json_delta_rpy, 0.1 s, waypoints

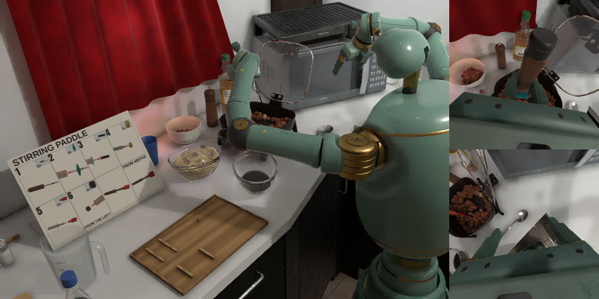R 441 -202 1194, 48 -12 -87, -26 -96 -1, 98. L 688 104 1191, 70 -46 -55, -55 -83 0, 26. Base. Camera -498 1089 1801, 69 -51 -51, -63 -77 -8

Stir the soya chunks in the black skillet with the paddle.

{"right": {"position": {"x": 0.7, "y": 0.2, "z": 0.5}, "rotation": {"roll": 0.0, "pitch": -0.2, "yaw": 0.2}}, "left": {"position": {"x": 8.1, "y": 6.3, "z": 1.0}, "rotation": {"roll": 0.0, "pitch": -0.5, "yaw": -13.1}, "grip": 0.00}, "base": {"forward": 0.0, "left": 0.1, "turn_left": 0.0}}
